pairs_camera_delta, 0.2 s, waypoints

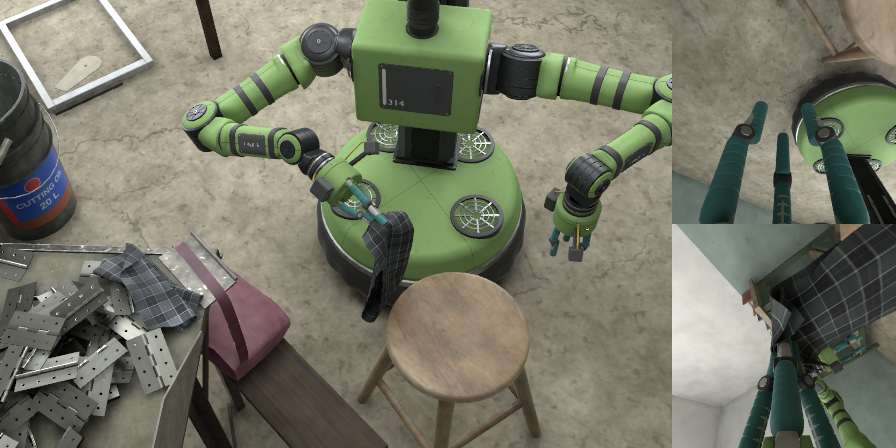R 84 -2 1437, 69 66 -31, -5 48 88, 4. L 469 47 1576, 7 59 81, -96 27 -12, 41. Camera 1872, -7 -58 -81

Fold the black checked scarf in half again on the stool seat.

R: position x=-1 y=+7 z=+12 rotation rx=+0.1 ry=-0.1 rz=+0.0 grip=-4 | L: position x=+0 y=+0 z=+0
